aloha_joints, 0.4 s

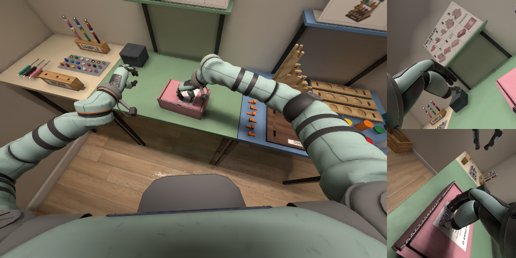R joints 65 33 -56 90 87 -69 14, 513 11 82, 2 -1 -100, 38 93 0, 29, tips 14 17 105, 18 59 106, 3 60 106. L joints 29 61 -33 131 8 -60 87, 524 197 199, 69 -15 -71, -69 15 -71, 13, tips 13 -27 104, 17 -52 105, 4 -52 105. Torso joints 241. Base. Camera 128 -2 545, 45 -3 -89, -4 -100 1
[0.505, 1.067, -0.572, 2.293, 0.147, -1.044, 1.513, 0.16, 0.013, -0.027, 0.104, 0.017, -0.052, 0.105, 0.004, -0.052, 0.105, 1.142, 0.577, -0.981, 1.579, 1.514, -1.210, 0.240, 0.36, 0.014, 0.017, 0.105, 0.018, 0.059, 0.106, 0.003, 0.060, 0.106, 0.241, 0.000, 0.000, 0.000]

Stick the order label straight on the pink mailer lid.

[0.504, 1.067, -0.572, 2.295, 0.147, -1.046, 1.513, 0.16, 0.012, -0.027, 0.104, 0.017, -0.052, 0.105, 0.004, -0.052, 0.105, 1.149, 0.742, -0.937, 1.760, 1.621, -1.271, 0.299, 0.33, 0.013, 0.020, 0.104, 0.018, 0.059, 0.105, 0.003, 0.059, 0.105, 0.241, 0.000, 0.000, 0.000]
